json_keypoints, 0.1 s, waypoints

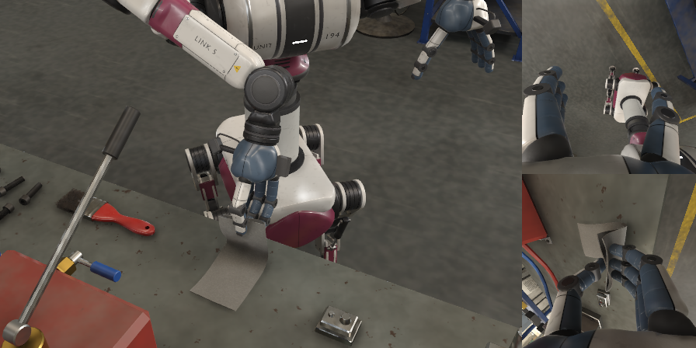R 676 -256 81, 30 -30 -91, -64 64 -42, 2, tips 0 -12 146, 23 10 147, 0 8 146, -23 9 147. L 488 235 201, 0 0 -100, 0 -100 0, 126, tips 0 76 145, 23 -74 147, 0 -74 147, -23 -74 147. Camera 1348 -418 727, -76 22 -62, 29 96 -2
{"right": {"points": [641.0, -220.0, 190.1, 683.4, -262.6, 85.7, 669.5, -248.6, 76.6], "thumb": [0.0, -11.7, 145.7], "index": [23.0, 9.8, 146.7], "middle": [0.0, 7.8, 145.9], "ring": [-23.0, 9.1, 146.9]}, "left": {"points": [488.2, 235.5, 321.0, 488.4, 162.4, 201.1, 488.3, 308.5, 201.0], "thumb": [0.0, 75.7, 144.9], "index": [23.0, -74.1, 146.5], "middle": [0.0, -74.1, 146.5], "ring": [-23.0, -74.1, 146.5]}}

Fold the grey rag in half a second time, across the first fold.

{"right": {"points": [659.2, -239.6, 190.9, 695.1, -275.1, 81.5, 681.7, -261.9, 74.7], "thumb": [0.0, -9.8, 145.4], "index": [23.0, 9.5, 146.5], "middle": [0.0, 4.2, 144.6], "ring": [-23.0, 8.8, 146.1]}, "left": {"points": [487.9, 235.1, 321.3, 488.0, 162.0, 201.3, 488.0, 308.1, 201.3]}}
